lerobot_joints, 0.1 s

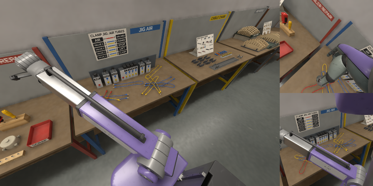R joints -21 113 179 -14 -78 23, 731 229 412, 0 1 -100, 100 -5 0, 47, tips 15 2 122, 15 93 121, 6 36 87, -9 31 79, -18 32 71. Torso joints 708. Base. Camera 16 120 838, 51 -45 -73, -66 -75 0
{"j1.pos": -20.9, "j2.pos": 112.8, "j3.pos": 179.0, "j4.pos": -14.0, "j5.pos": -78.4, "j6.pos": 22.6, "grip.pos": 51, "thumb_x.pos": 15.1, "thumb_y.pos": 1.9, "thumb_z.pos": 121.7, "index_x.pos": 15.5, "index_y.pos": 92.6, "index_z.pos": 121.0, "middle_x.pos": 6.0, "middle_y.pos": 36.2, "middle_z.pos": 87.0, "ring_x.pos": -9.0, "ring_y.pos": 31.2, "ring_z.pos": 78.9, "little_x.pos": -18.5, "little_y.pos": 32.1, "little_z.pos": 70.7, "t1.pos": 708.1, "forward.pos": 0.0, "left.pos": 0.0, "turn_left.pos": 0.0}

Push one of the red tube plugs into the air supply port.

{"j1.pos": -16.9, "j2.pos": 109.9, "j3.pos": 162.5, "j4.pos": -13.7, "j5.pos": -75.4, "j6.pos": 22.4, "grip.pos": 36, "thumb_x.pos": 15.1, "thumb_y.pos": 12.9, "thumb_z.pos": 108.7, "index_x.pos": 15.5, "index_y.pos": 83.6, "index_z.pos": 111.0, "middle_x.pos": 5.8, "middle_y.pos": 36.8, "middle_z.pos": 87.5, "ring_x.pos": -9.0, "ring_y.pos": 31.1, "ring_z.pos": 78.2, "little_x.pos": -18.1, "little_y.pos": 32.3, "little_z.pos": 71.0, "t1.pos": 708.1, "forward.pos": 0.0, "left.pos": 0.0, "turn_left.pos": 0.0}
